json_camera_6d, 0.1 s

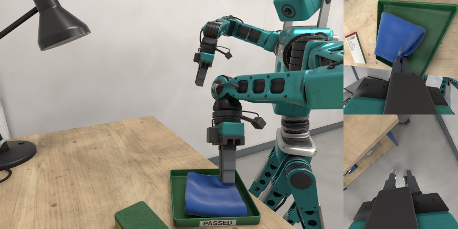R 116 -136 984, -21 93 30, -1 -31 95, 34. L 128 145 539, -3 99 -15, -8 15 99, 6. Camera 354, 0 -94 -33
{"right": {"position": [0.116, -0.136, 0.984], "rotation": [-0.977, -0.200, -0.071, -0.005, -0.312, 0.950], "gripper": 0.034}, "left": {"position": [0.128, 0.145, 0.539], "rotation": [-0.996, -0.046, -0.074, -0.080, 0.146, 0.986], "gripper": 0.006}}

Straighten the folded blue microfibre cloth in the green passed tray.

{"right": {"position": [0.116, -0.135, 0.984], "rotation": [-0.977, -0.200, -0.071, -0.005, -0.312, 0.950], "gripper": 0.034}, "left": {"position": [0.125, 0.143, 0.546], "rotation": [-0.995, -0.042, -0.093, -0.097, 0.134, 0.986], "gripper": 0.004}}
